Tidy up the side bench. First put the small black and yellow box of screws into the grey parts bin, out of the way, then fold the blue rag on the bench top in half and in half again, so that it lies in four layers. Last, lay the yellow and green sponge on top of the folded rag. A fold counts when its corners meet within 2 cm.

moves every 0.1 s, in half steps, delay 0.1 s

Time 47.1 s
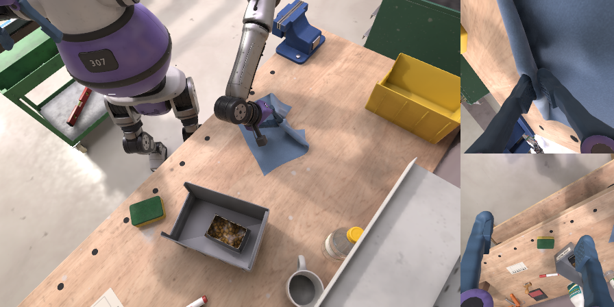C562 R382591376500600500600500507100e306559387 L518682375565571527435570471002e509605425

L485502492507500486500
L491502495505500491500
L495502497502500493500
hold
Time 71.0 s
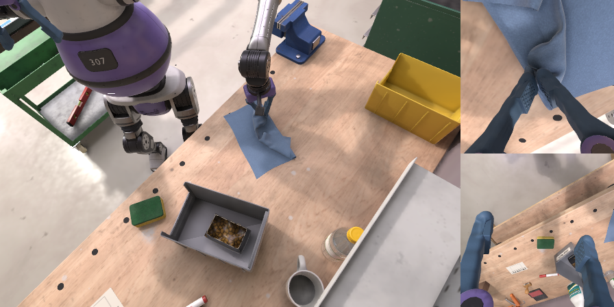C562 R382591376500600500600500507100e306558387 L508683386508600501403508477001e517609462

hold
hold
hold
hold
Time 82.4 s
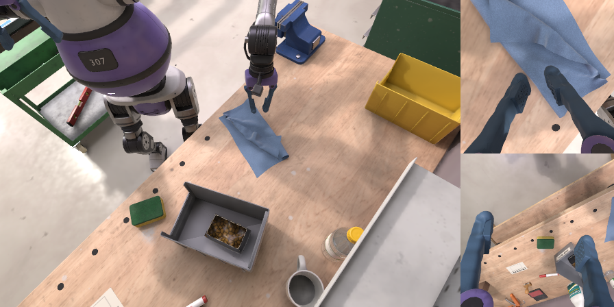C562 R382591376500600500600500507100e306558387 L507672379488595470402484489020e516612475

L535506486494488531500
L534506487494490531500
L532506486495490528500
L530508486495488528500
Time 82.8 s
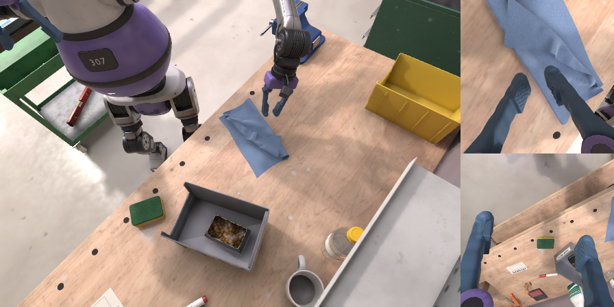C562 R382591376500600500600500507100e306558387 L515673376469588465410461482020e516612472

L525508487496488529500
L521510488498488528500
L519512489496490527500
L518514487495490525500
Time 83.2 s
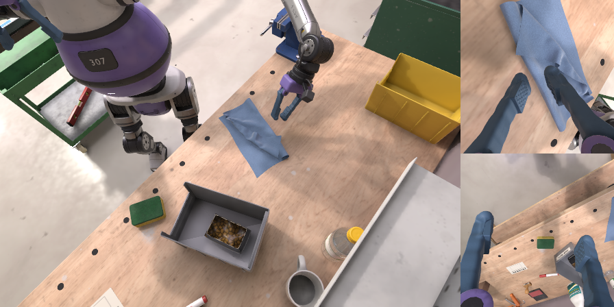C562 R382591376500600500600500507100e306558387 L521675373453578459423441476020e517611466

L514514488497490524500
L512512490497490524500
L509512492497490524500
L508512491497490521500
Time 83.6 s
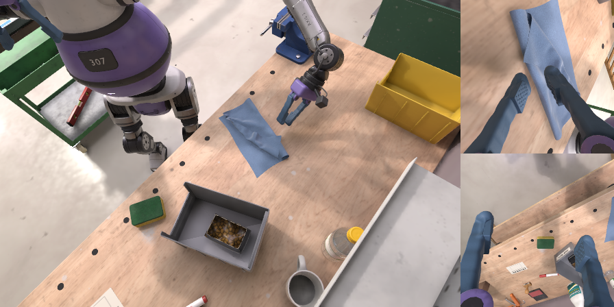C562 R382591376500600500600500507100e306558387 L524678371443567453437427473020e517610458

L504512492495492519500
L502512493497492518500
L500514494499494517500
L499512496497494515500
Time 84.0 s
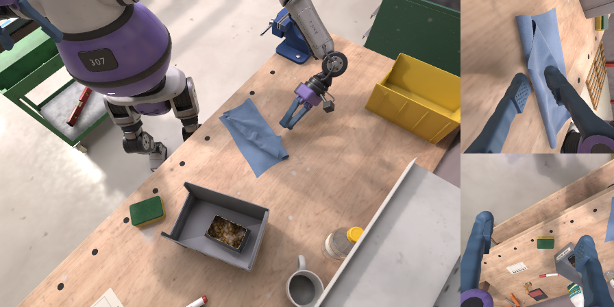C562 R382591376500600500600500507100e306558387 L525681369436557448451418471020e517611452

L499512496497494513500
L499510496497496513500
L497508497498496510500
L499508498498496507500
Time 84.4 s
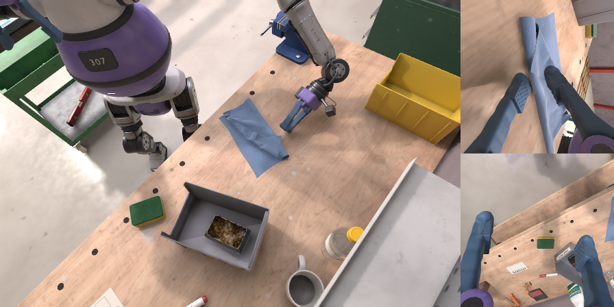C562 R382591376500600500600500507100e306558387 L525684368433549444460413471020e516613448

L500504500500498506500
L499502498
hold
L500502500
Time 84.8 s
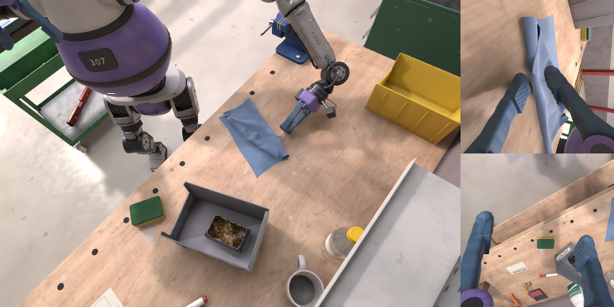C562 R382591376500600500600500507100e306558387 L524685368432547443463412471020e516614447

hold
hold
L499500498
L497502497
L496502495
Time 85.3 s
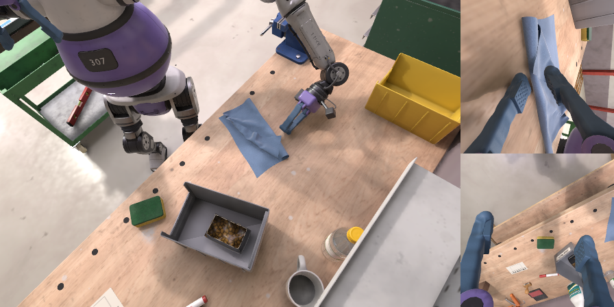C562 R382591376500600500600500507100e306558387 L524685368432547443463412471020e516614447

L496504495
L493506495
L491506492
L490504488
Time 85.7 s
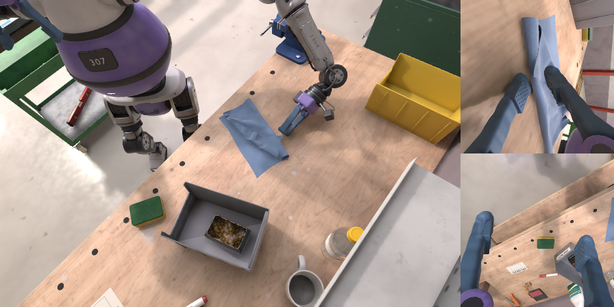C562 R382591376500600500600500507100e306558387 L523686367432547443463412471020e516615446

L487504488
L487502488
L488500489
L489500493
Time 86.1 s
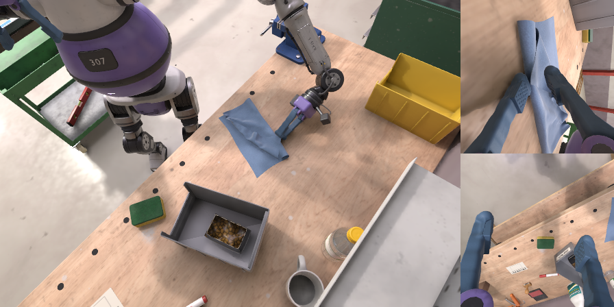C562 R382591376500600500600500507100e306558387 L520687364432547443463412471020e515615445

L491502495
L493500495
L496500495
hold
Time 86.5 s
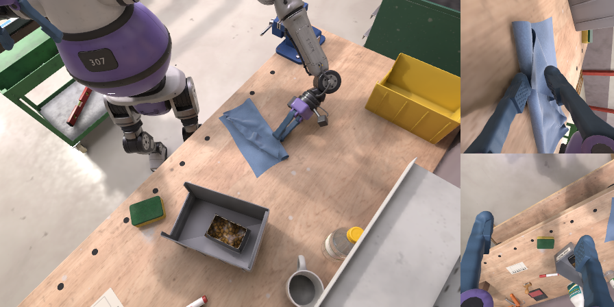C562 R382591376500600500600500507100e306558387 L518687363432547443463412471020e515614445

L500500500
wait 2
L500498500
L498496501
L497494500
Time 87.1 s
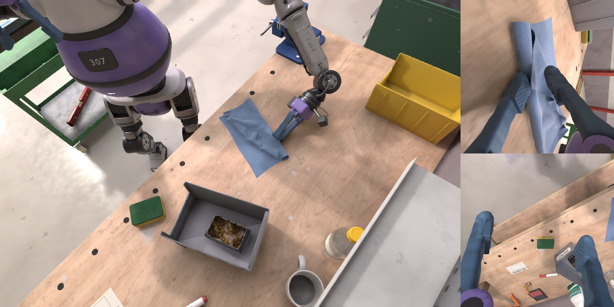C562 R382591376500600500600500507100e306558387 L518686363432547443463412471020e516614445

L497492500
L497492497
L498494494
L496496495
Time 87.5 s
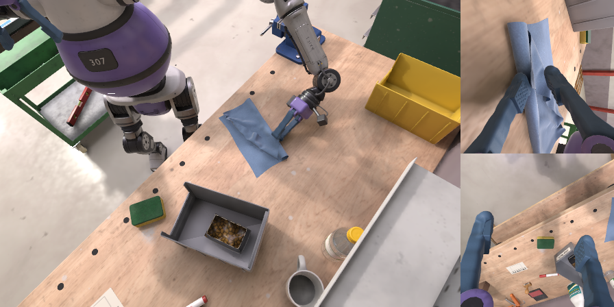C562 R382591376500600500600500507100e306558387 L518685362432547443463412471020e516613446

L495498497
hold
L499500498
hold
hold
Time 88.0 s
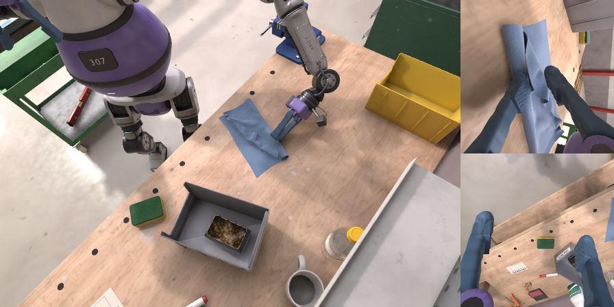C562 R382591376500600500600500507100e306558387 L517684362432547443463412471020e516613446

L500500500
hold
L500500500500500500495
L500502500
L500504500500500500490
L500504500
L501504502
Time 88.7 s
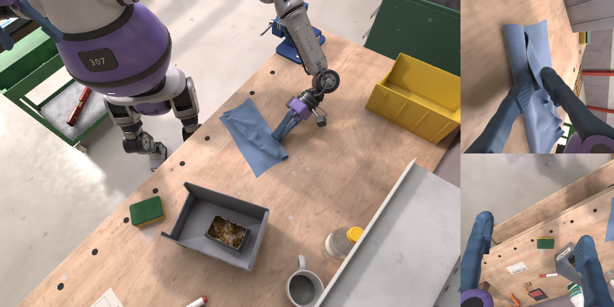C562 R382591376500600500600500507100e306558387 L517685362432547443463412471009e516614446

L501504502
L500504500500500500490
L500502500
L503502500
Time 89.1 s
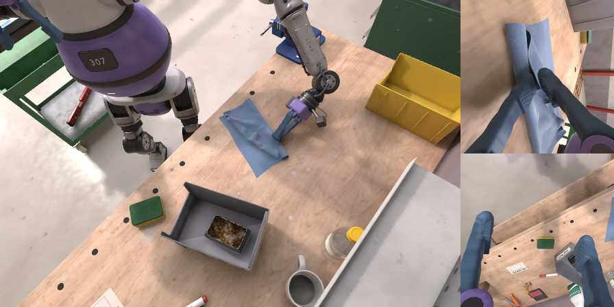C562 R382591376500600500600500507100e306558387 L517686362432547443463412471001e516614445

hold
L500500500
hold
hold
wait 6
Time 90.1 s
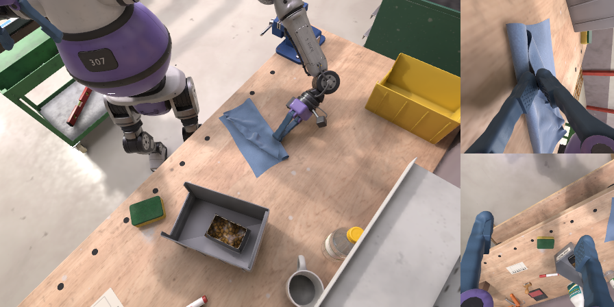C562 R382591376500600500600500507100e306558387 L517686362432547443463412471001e515614445

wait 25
L500498500502498499500
L499496498505498496500
L499494498506498495500
L500494500506498492500
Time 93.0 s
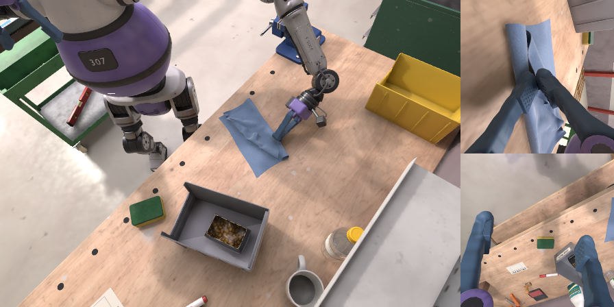C562 R382591376500600500600500507100e306558387 L517685362434550444462413468001e516613447

L500492500508498491500
L499490498509498489500
L497490497511496488500
L495490494512494487500
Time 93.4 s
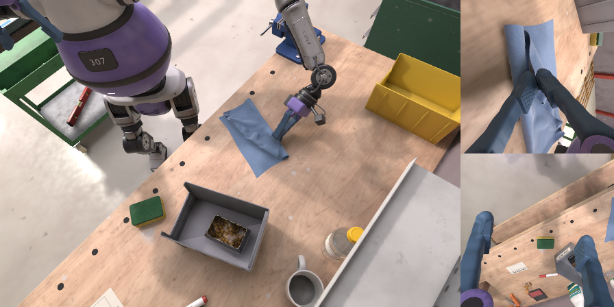C562 R382591376500600500600500507100e306558387 L517683361440559446456419461001e517611451

L495490494513494484500
L495488494513496484500
L495488491516496484500
L495490488517494483500
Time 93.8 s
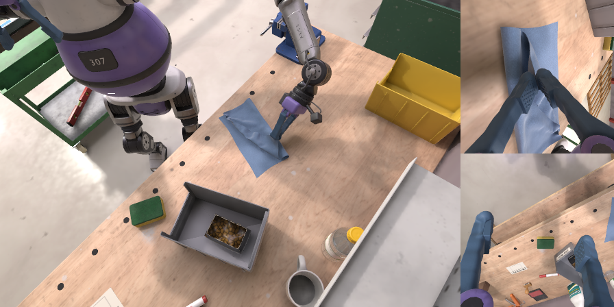C562 R382591376500600500600500507100e306558387 L516680360450571451448430451001e517609454

L494490487519494482500
L493490488519494482500
L491490486519494482500
L491492484520492480500
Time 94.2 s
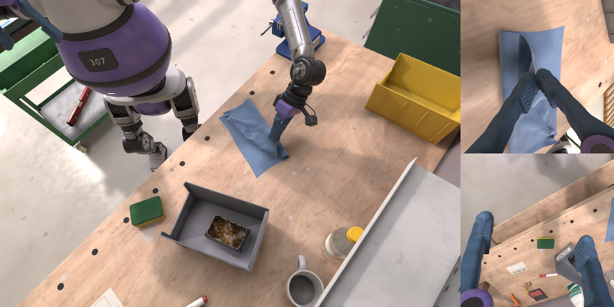C562 R382591376500600500600500507100e306558387 L514678357463584460442445440001e517607452

L490494482522492479500
L489498483523494481500
L489498481521494482500e491490455
L489500481521492482500e490494454
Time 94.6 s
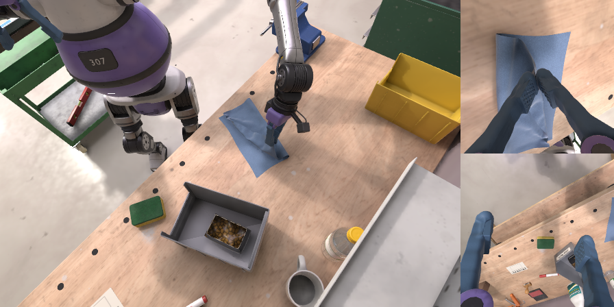C562 R382591376500600500600500507100e306558387 L511677352478594473439465429001e515604443

L488502479523492481500
L488504476523494481500
L489504478521494482500
L489504481521492482500
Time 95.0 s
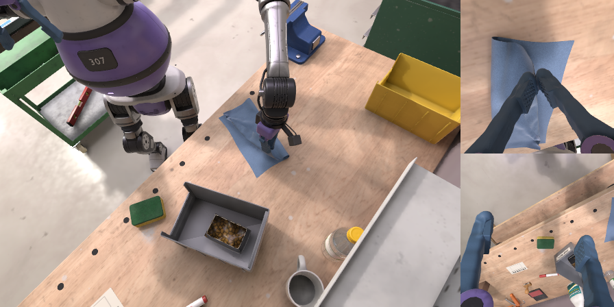C562 R382591376500600500600500507100e306558387 L509678347493599489440487421001e511601430

L491506484523492484500
L490508485521494485500
L489510483521494485500
L490510482520494486500e464512442
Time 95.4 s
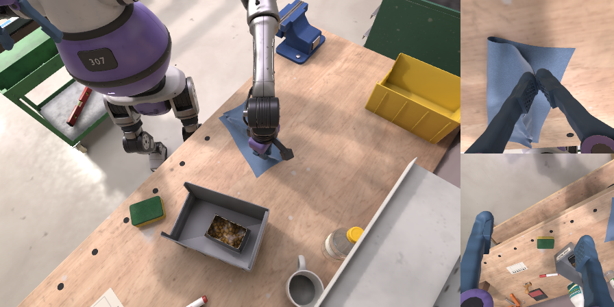C562 R382591376500600500600500507100e306558387 L506679344505600506444507418001e504600416

L491512484520496486500e463520447
L493514485518496487500e461518447
L493514485517494489500e458514449
L493512488515496490500
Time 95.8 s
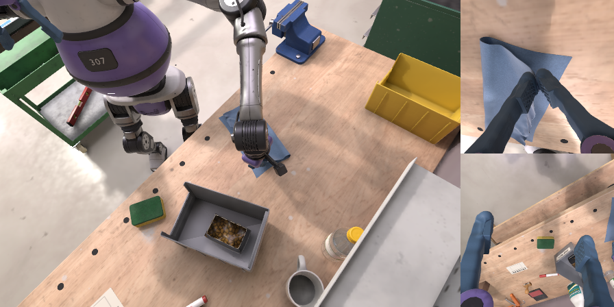C562 R382591376500600500600500507100e306558387 L504682340514597521449526418001e495604405

L494510490515496490500
L496510493514496491500
L496508493509498492500
L496508493508498494500
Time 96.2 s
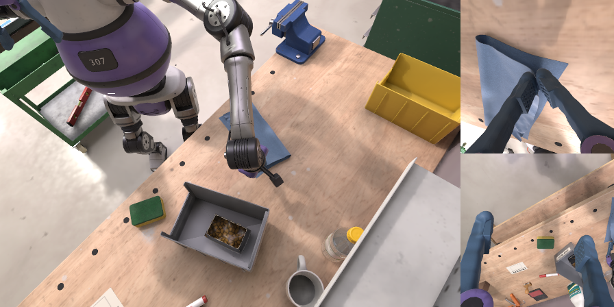C562 R382591376500600500600500507100e306558387 L503684338519594530452535420001e487607397

L498508494506498495500
L497506497506498498500
L497504497503500497500
L499502498502500499500
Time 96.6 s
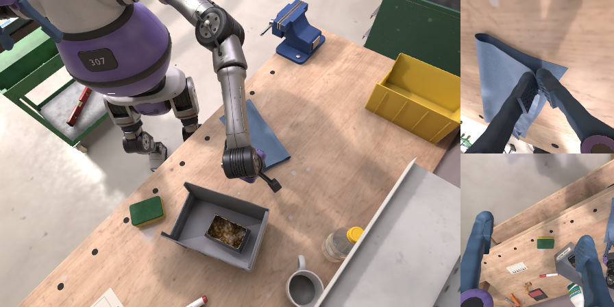C562 R382591376500600500600500507100e306558387 L503686337521592534454540420001e482610394

hold
hold
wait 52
L499500498
L497502497
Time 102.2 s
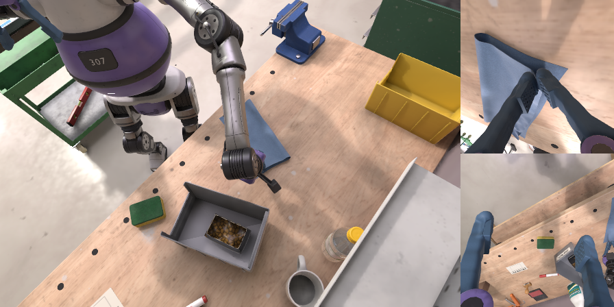C562 R382591376500600500600500507100e306558387 L503686337521592534454540421001e482611393

L493504495
L491504495
L491506495
L493510495
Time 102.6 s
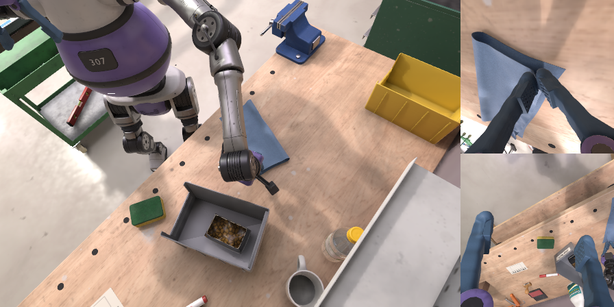C562 R382591376500600500600500507100e306558387 L501687336521592534454540421001e480612392

L496512495
L496512498
L497508500
L500504500
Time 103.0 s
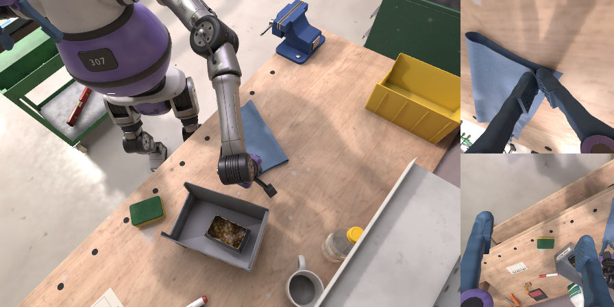C562 R382591376500600500600500507100e306558387 L500689335521592534454540421001e479613391

L502502499
hold
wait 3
L500500500500500500514
L500498500500500500507
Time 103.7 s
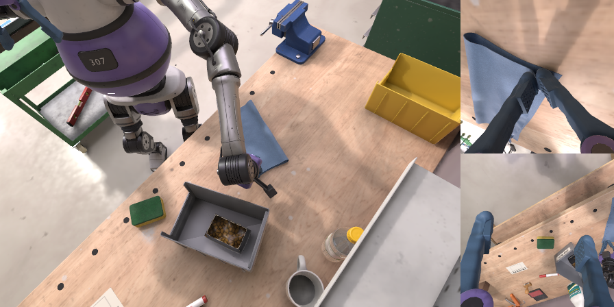C562 R382591376500600500600500507100e306558387 L500689335521592534454540421001e478614391

hold
hold
hold
hold
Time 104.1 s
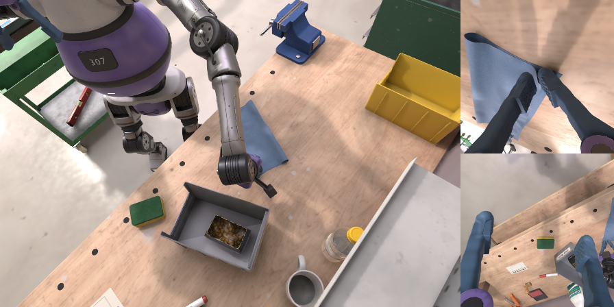C562 R382591376500600500600500507100e306558387 L500689335521592534454540421005e478614391

L500500500500500500507
hold
hold
hold
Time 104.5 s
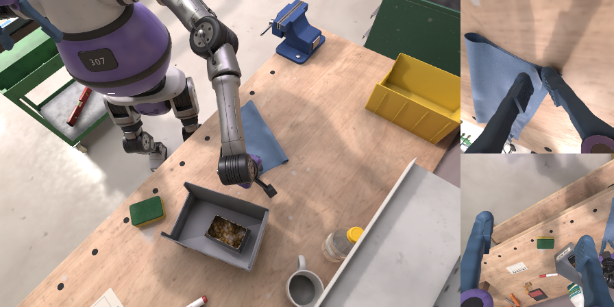C562 R382591376500600500600500507100e306558387 L500689335521592534454540421012e478614391

hold
L499502498498500501500
L497504497495500504500
L498506494493500504500
L497506490490500506500
L493504488486500509500
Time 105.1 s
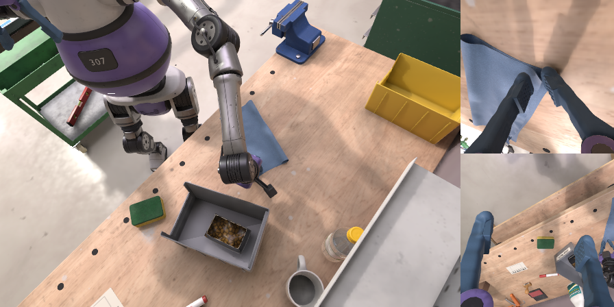C562 R382591376500600500600500507100e306558387 L500690334519593530453536419012e481613393

L491506489484500509500
L493504488482500510500
L494500487481500511500
L495494488481500511500
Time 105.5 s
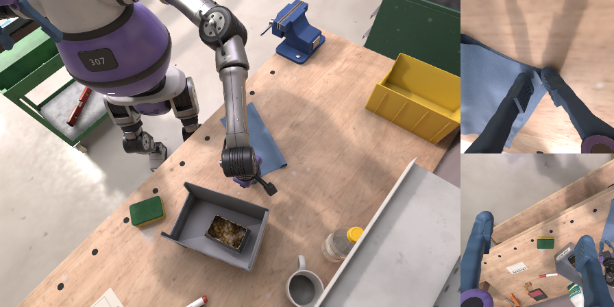C562 R382591376500600500600500507100e306558387 L498690332512598518451522415012e487610397

L496486493481500511500
L497480497481500511500
L497474497485500510500
L499472498
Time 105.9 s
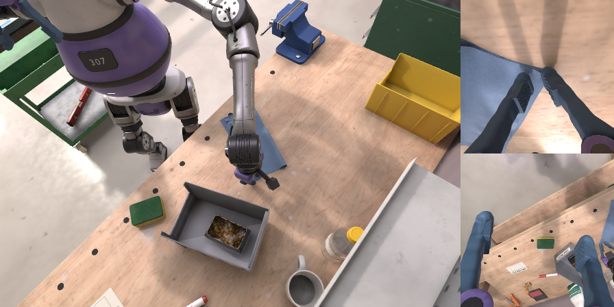C562 R382591376500600500600500507100e306558387 L497687330504600504450505413012e495607404

L500470500498500501500
L500474503
L501476504
L503482503
